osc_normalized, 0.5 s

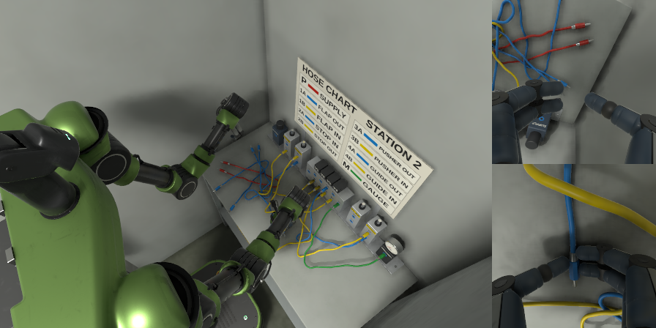R 480 -8 0, -1 0 -100, 100 -9 -1, 8, tips 0 -14 129, 12 11 131, -12 12 131. L 514 400 207, 0 0 -100, -26 97 0, 24, tips 0 21 130, 12 -20 131, -12 -20 131. Base. Camera 212 -380 1277, 22 48 -85, 83 -54 -10

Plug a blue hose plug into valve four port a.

[0.000, 0.000, 0.000, 0.000, 0.000, 0.000, 1.00, 0.000, 0.038, -0.025, 0.000, -0.027, -0.017, 0.000, -0.026, -0.017, 0.000, 0.000, 0.000, 0.000, 0.000, 0.000, 0.62, 0.000, 0.000, 0.000, 0.000, 0.000, 0.000, 0.000, 0.000, 0.000, 0.000, 0.000, 0.000]
